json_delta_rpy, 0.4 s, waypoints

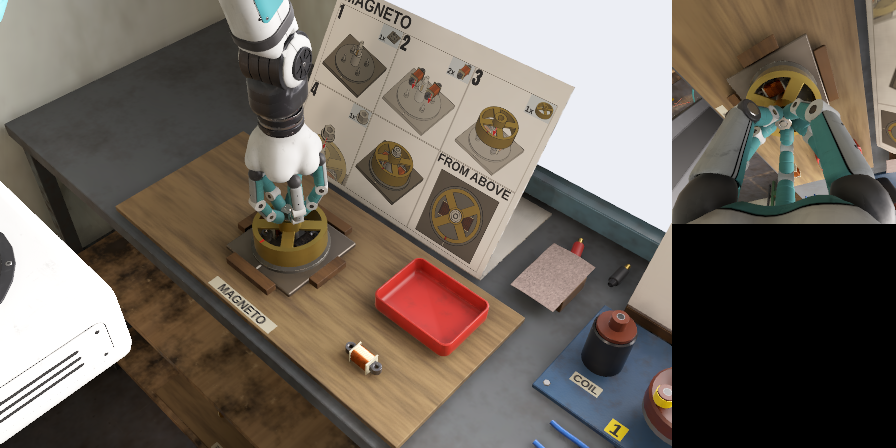R 519 116 95, 0 0 -100, 16 -99 1, 16, tips 0 -15 145, 13 -7 145, 12 13 148, -5 15 146, -17 -4 147. Camera 40 -462 817, 49 50 -71, 70 -71 -1

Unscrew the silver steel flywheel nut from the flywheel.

{"arm": {"position": {"x": 0.0, "y": 0.1, "z": -3.1}, "rotation": {"roll": 0.3, "pitch": 0.3, "yaw": -13.9}, "grip": 0.15, "thumb": {"thumb_x": 0.0, "thumb_y": 26.3, "thumb_z": -19.8}, "index": {"index_x": -34.2, "index_y": 13.5, "index_z": -30.1}, "middle": {"middle_x": -25.4, "middle_y": -32.3, "middle_z": -35.1}, "ring": {"ring_x": 18.8, "ring_y": -33.2, "ring_z": -31.7}, "little": {"little_x": 40.7, "little_y": 11.2, "little_z": -35.1}}}
